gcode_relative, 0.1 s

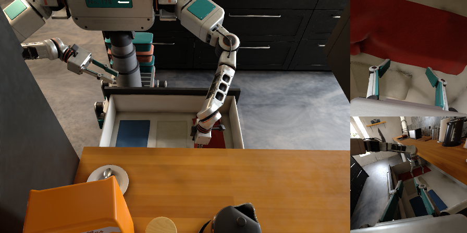R 432 31 1035, 23 90 -36, 97 -26 -2, 36. L 608 409 730, 0 -15 -99, 100 -1 0, 112. Camera 1275 317 1791, -63 -1 -77, -1 100 0

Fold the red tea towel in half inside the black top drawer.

T2 G91 G1 X-15.4 Y6.5 Z9.9 A1.5 B-0.1 C0.0 S94.8
